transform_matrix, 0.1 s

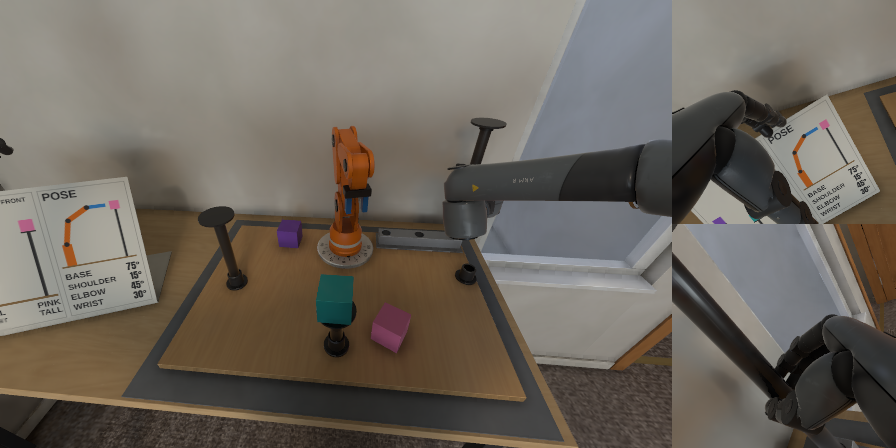R 753 -330 183, 94 4 -34, 5 -100 0, 18, tips 17 28 123, 25 63 124, 6 63 124, -13 40 64. L 505 543 364, 4 -17 -99, -96 -26 0, 96, tips 17 13 122, 29 -106 123, 6 -107 125, -13 -40 67. Base. Head 1 36. Camera 138 1 529, 81 1 -59, 1 -100 0
right matrix: 0.342 0.048 0.938 0.753 0.018 -0.999 0.045 -0.330 0.940 0.001 -0.342 0.183; gripper: 0.018; thumb: 0.017 0.028 0.123; index: 0.025 0.063 0.124; middle: 0.006 0.063 0.124; ring: -0.013 0.040 0.064
left matrix: 0.259 -0.965 0.043 0.505 -0.951 -0.262 -0.166 0.543 0.171 0.002 -0.985 0.364; gripper: 0.096; thumb: 0.017 0.013 0.122; index: 0.029 -0.106 0.123; middle: 0.006 -0.107 0.125; ring: -0.013 -0.040 0.067
base: 0.000 0.000 0.000
head: 0.011 0.633

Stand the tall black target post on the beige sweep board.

right matrix: 0.341 0.047 0.939 0.752 0.017 -0.999 0.044 -0.330 0.940 0.001 -0.342 0.204; gripper: 0.003; thumb: 0.019 0.045 0.118; index: 0.024 0.055 0.122; middle: 0.006 0.055 0.121; ring: -0.013 0.040 0.061
left matrix: 0.259 -0.965 0.043 0.505 -0.951 -0.262 -0.166 0.543 0.172 0.002 -0.985 0.364
head: 0.012 0.633
